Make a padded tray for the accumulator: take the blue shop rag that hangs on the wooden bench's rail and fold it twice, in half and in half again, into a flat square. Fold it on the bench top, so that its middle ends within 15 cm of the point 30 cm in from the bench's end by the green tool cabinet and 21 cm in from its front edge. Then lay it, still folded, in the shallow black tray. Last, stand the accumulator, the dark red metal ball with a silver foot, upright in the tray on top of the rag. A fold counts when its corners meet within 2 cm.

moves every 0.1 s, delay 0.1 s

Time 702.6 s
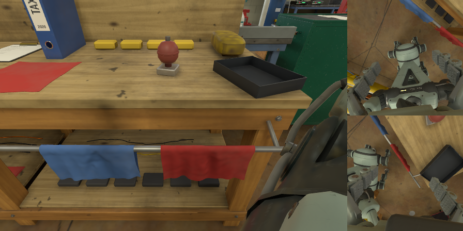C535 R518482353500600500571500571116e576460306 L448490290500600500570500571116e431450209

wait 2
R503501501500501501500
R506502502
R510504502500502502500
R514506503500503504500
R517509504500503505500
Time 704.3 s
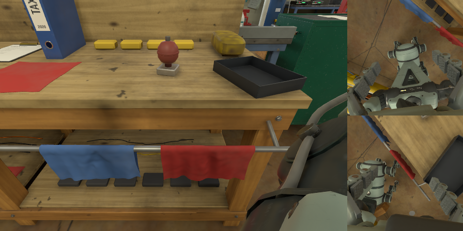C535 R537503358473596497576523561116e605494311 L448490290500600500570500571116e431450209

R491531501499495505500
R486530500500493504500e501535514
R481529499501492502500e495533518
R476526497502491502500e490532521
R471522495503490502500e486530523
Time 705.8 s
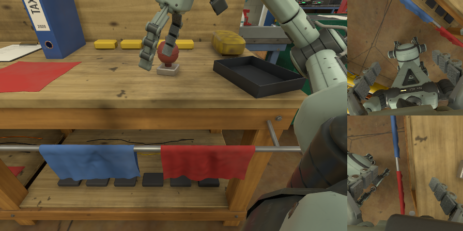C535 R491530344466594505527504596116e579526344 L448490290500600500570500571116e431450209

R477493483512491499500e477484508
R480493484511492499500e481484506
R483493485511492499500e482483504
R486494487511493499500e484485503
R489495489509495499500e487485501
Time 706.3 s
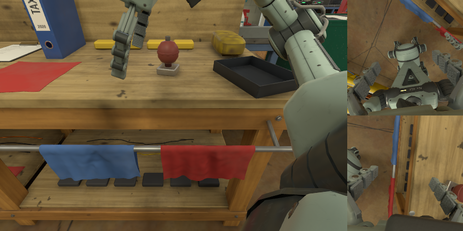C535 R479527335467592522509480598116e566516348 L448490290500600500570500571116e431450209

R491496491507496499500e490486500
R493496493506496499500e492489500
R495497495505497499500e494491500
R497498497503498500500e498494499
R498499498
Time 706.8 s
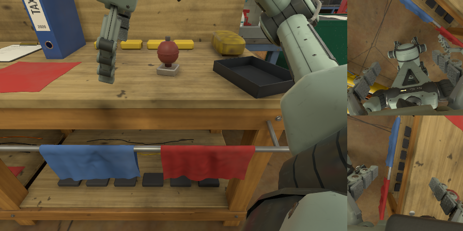C535 R475525330467589532501466594116e560510348 L448490290500600500570500571116e431450209

hold
R500500500500500500500
hold
hold
R499501500499500499460 L497504503500498500460
R499502499498500498460 L493508507500496500460
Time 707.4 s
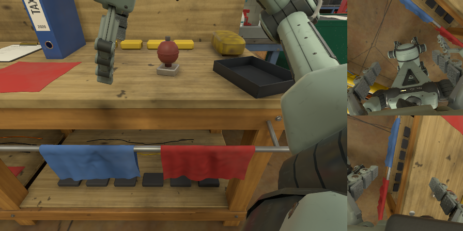C535 R474524330467588533500465594116e560509348 L448490290500600500570500571116e431450209

R498504499496501496460 L487516515500492501460
R497505500495501495500e494495500 L482523521500488501500e499505513
R496507500494501494460e495491499 L477529526501485501460e498506517
R496507499493501493460e494489498 L474532529501483502460e497509520
R496507499492501492461e493490499 L472533530501483502460e497511523
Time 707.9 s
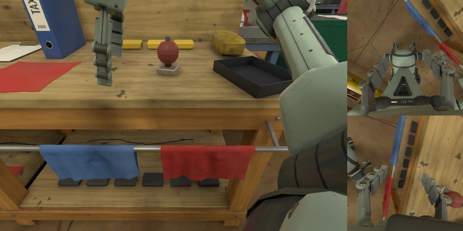C535 R473527330475594525498474597075e557507348 L439502301499600500553501585077e430453216

R496507500492502493500e491493500 L473534530501483502500e497512525
R496507499492502493500e491493500 L473534530501483502500e492517526
R496507499492501493500e491492499 L472533531501483502500e488522528
R496507499492501493500e490493499 L472534531502482502500e490524528
R496509499492501493500e490494499 L474534530502483502500e489527528
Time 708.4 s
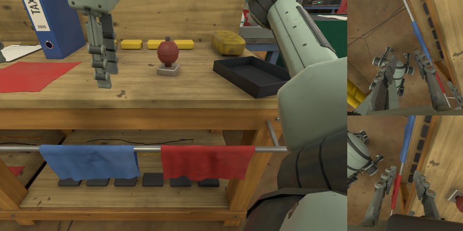C535 R470531329490599510498490599044e552502348 L423521317496600500523501597044e426462231

R497514501494501494500e494495499 L477536527501485502500e489528526
R497521503495501495500e496501501 L481540524501488502500e487529523
R499532505497501497500e500512504 L488544519501492501500
R500542507498500498500e504518505 L494548514501496501500
R500547508e506519505 L498550511
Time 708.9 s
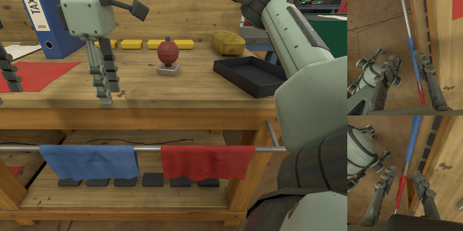C535 R469541330500600501500499600044e549502348 L414540329494600499501501600044e420478245

R500549508e508521505 L500550509501500500500
R500546507e507519504 L500546508e488525509
R500539506e505515502 L500539507e488525508
R500527505 L500527504
R501516503 L501516503
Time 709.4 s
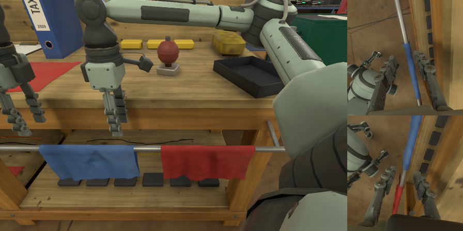C535 R469568334501600500499500600044e552512350 L413568334493600500500500600044e416490251

R501507501 L501507501
R500502500
hold
hold
R500503500 L500503500
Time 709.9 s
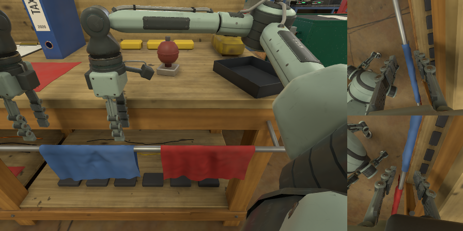C535 R469571335500600500499500600044e553514351 L413570335493600500500500600044e415492252

R500507501 L500508501
R500513501 L500514501
R500519501 L500519500
R501522502 L500522499
R501523503 L500523498
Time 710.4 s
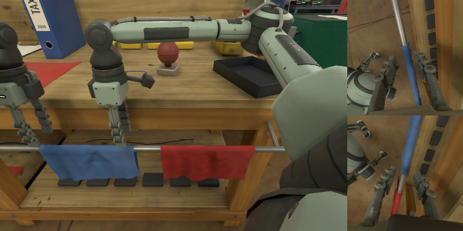C535 R469578335500600500499500600044e553517351 L413577335493600500500500600044e414495253

R500520504 L501519497
R500515503 L501515497
R500509502 L500510498e494508499
R501506502 L500506498e493508498
R500503505 L500503495
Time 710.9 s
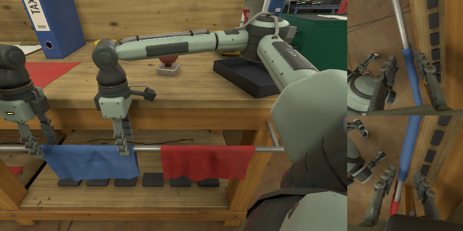C535 R469586337500600500499500600044e553520352 L413586334493600500500500600044e412499253

R500501507 L500501493
R500499506 L499499495
R500500503 L500500496
R500502502 L500501496
R500503502
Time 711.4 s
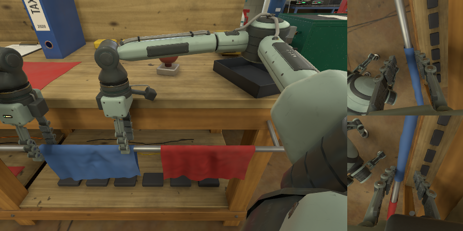C535 R469587339500600499499501600044e553521352 L413586332493600501500499600046e410499251

R500505502e500498500 L500502496
R500505502 L500503496
R500504502
R500503501 L500503497
R500501498 L500503500
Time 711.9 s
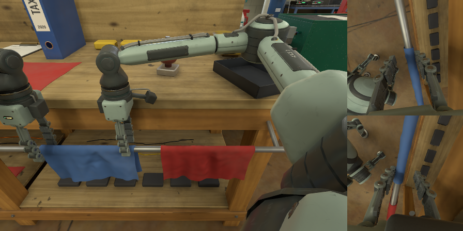C535 R469589339500600499499501600044e553521352 L413587332493600502500498600046e410499251

R500500494 L500502503
R500497492 L500500506
R500494493 L501498507
R500493495 L500497505
R500495497 L500498503
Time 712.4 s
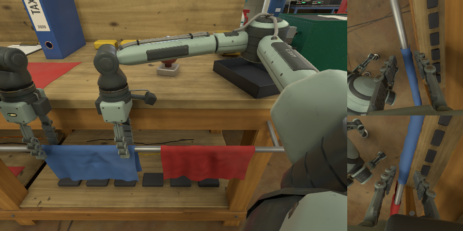C535 R469588336500600500499500600044e553521352 L413587335493600500500500600044e411501253

R500497498
hold
hold
R499500500500500500460 L500500500500500500460
R500500500500500500460 L500500500500500500460
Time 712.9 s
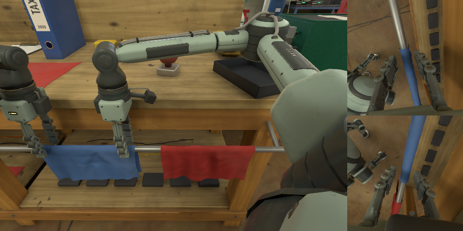C535 R469587335500600500499500600044e553520352 L413587335493600500500500600044e412501254

R500500500500500500460 L500500500500500500460
hold
R500500500500500500462 L500500500500500500464
hold
hold
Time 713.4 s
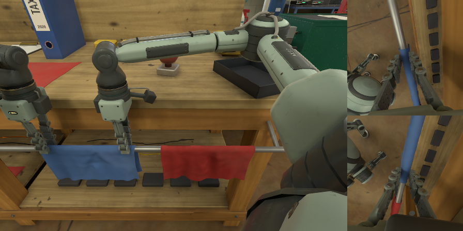C535 R469587336500600500499500600019e553520351 L413586336493600500500500600019e412501254

hold
hold
R500499499 L499499499
R500498499 L499497499
R500496499 L500495499
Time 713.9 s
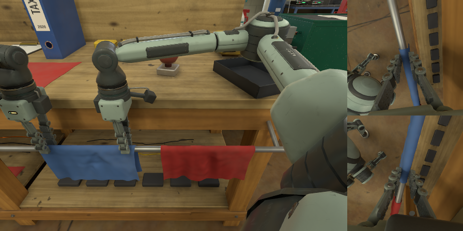C535 R469586336500600500499500600018e553520351 L413586336494600500500500600019e412501254

R500493499 L500493499
R501492499 L500493498
R501494500 L498492500
R500485499 L500483500
R500478500 L500478500
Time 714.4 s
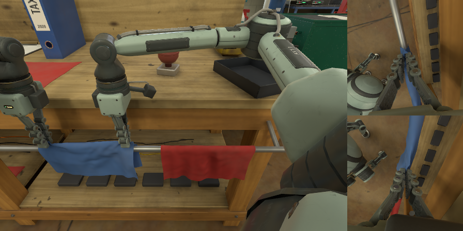C535 R470582335500600500499500600002e553519351 L413582335493600500500500600005e412499253

R500474500 L500475500
R500475500e500487498 L500474500
R500483500e500492499 L500483500
Re500499500
hold
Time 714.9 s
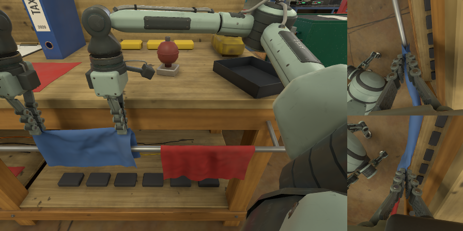C535 R469570335500600500499500600002e553515351 L413570335493600500500500600005e413495252

hold
hold
hold
hold
hold
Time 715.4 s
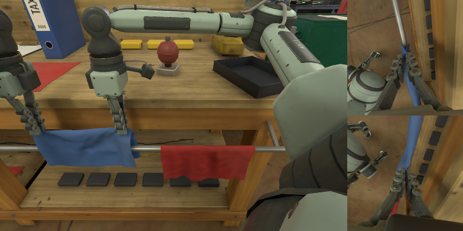C535 R469571335500600500499500600002e553515351 L413571335493600500500500600005e413495252

hold
R500494500 L500494500
R500487499501500500500 L500487500501500500500
R499476499503500500500 L500475500503500500500
R499465499504500500500 L500466499504500500500
R500456500505500500500e495479496 L500456500505500500500e503478488
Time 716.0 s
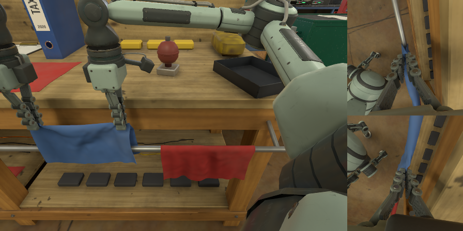C535 R469565335500600502499498600002e552513350 L413565335493600502500498600005e413492250

R500452503506500500500e495475494 L501451502506500500500e505477487
R501450506509500500500 L501450506508500500500e504479487
R501451510511500499500e495471491 L501451510511500500500
R501452514513500499500e498463486 L502452515514500500500
R501455519515500500500e503459481 L502455519515500500500
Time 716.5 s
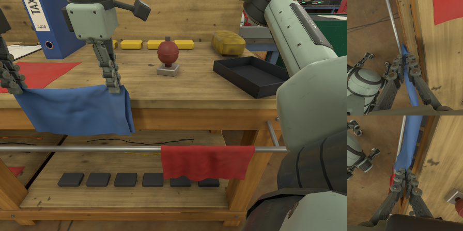C535 R470539338500599516499484599002e550499347 L414539338493598517500483599005e415480243

R502462525515500500500e506464481 L502462525516500500500
R502471531513500500500e507474484 L502472531517500500500
R501482540510500500500e506488492 L501485539518500500500
R500492546509500500500e504500500 L500494545518500500500
R500499551508500500500e503506504 L501500550518500500500
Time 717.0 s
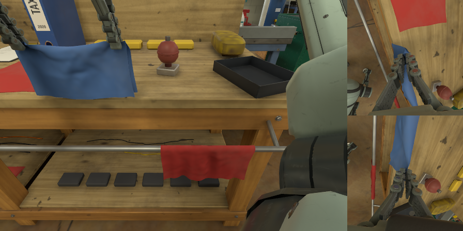C535 R470520353500592539499461592002e552483339 L414520353493589545500454589005e416477241

R501501552507500500500e502508504 L501502551519499500500
R500501552507500501500e501508504 L501503551519499500500
R500502551507500501500 L501503550519500501500
R500503549507500500500 L501504548518500501500
R500504544507500500500 L501505542515499501500
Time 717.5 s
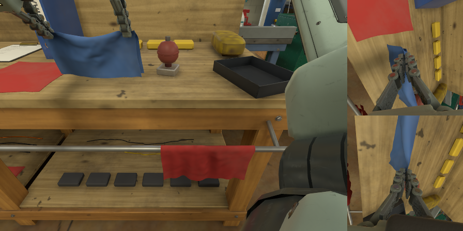C535 R470519379500587549499451587002e552487341 L415520378492571570499430571002e419487252

R500508529506500500500 L500508529
R500512512504500501500 L500511513501499501500
R500517494 L500515496496499501500
R500520481501499500500 L500519483491500501500
R499522475e507502500 L499521476490500500500
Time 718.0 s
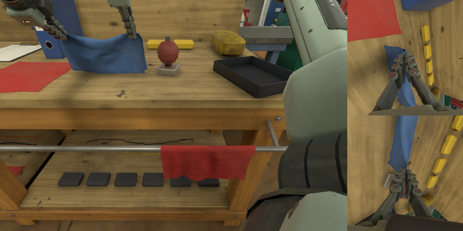C535 R470525393500582557500443582002e553491343 L415526392490561578500421562002e424495259

R499523473500500500500 L500522474492500499500
R500523472500501500500 L500523473493501499500
R501524472 L500523472494501499500
R500524473500500500500 L500523472494501499500
R500523473501500500500 L499522473494501500500
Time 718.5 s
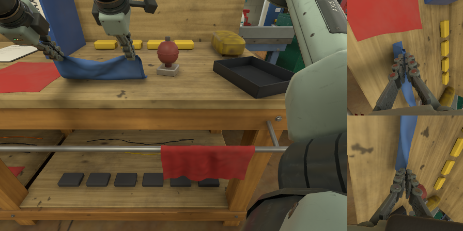C535 R470536380500581559500441581002e556493344 L415537379491571570500430571002e416490251

R500523472 L499522473495500499500
R500523473e495500501 L500522474495500499500e492492486
R500521475e494499500 L500520476495501499500
R500517479500500500500 L500518479495501500500
R499512485 L499512485497500500500
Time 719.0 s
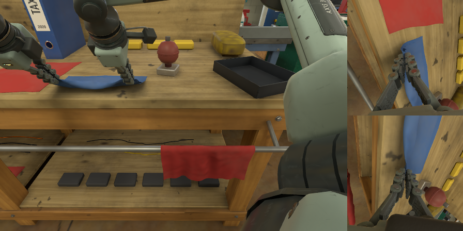C535 R471550364500580560500440580002e554494344 L415550363493578563500437578002e410485242

R500507491 L500507492498500500500
R500504496 L500503496
hold
L500500500
hold
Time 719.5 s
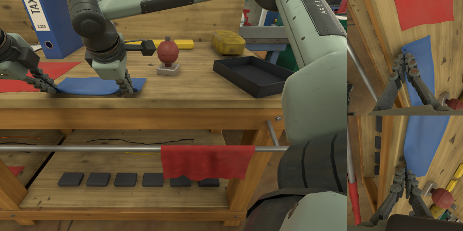C535 R470554359500580560500440580002e552494345 L415553359493579560500440580002e408484240

R500499500501500500516 L500501500500500500516
hold
R500500500 L500500500
hold
hold
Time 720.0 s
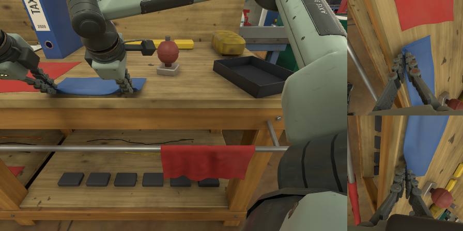C535 R470553359500580560500440580003e552494345 L415553359493579560500440580007e408484240

hold
hold
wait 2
R500499497 L500498497
R500496494 L500496494
R500492489 L499493488
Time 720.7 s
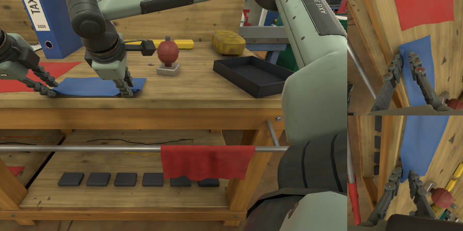C535 R470553359500580560500440580018e552494345 L415553359493579560500440580018e408484240

R498489487499501500518 L498490483500500500518
R495484490498505502500 L495484479
R493481496497509503500 L491481478
R489478504496512504500 L487478478
R487476512495515505500e485488495 L484477478
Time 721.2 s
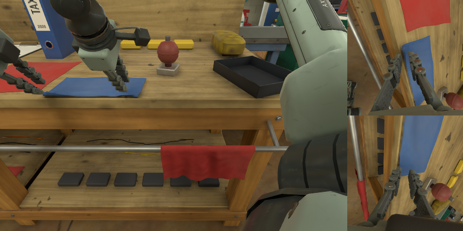C535 R469547354501581559505441581018e549490343 L413547350492579561500439579018e405479230

R486475515494516505500 L483477479499500499500
R486476516495517506500 L483477479499500500513e493494477
R487482515495517506500 L484480481498500500500e495495481
R488487513495516506500 L485484483497501499500e495498485
R489492512495516506500 L487487485496501499500e495500489
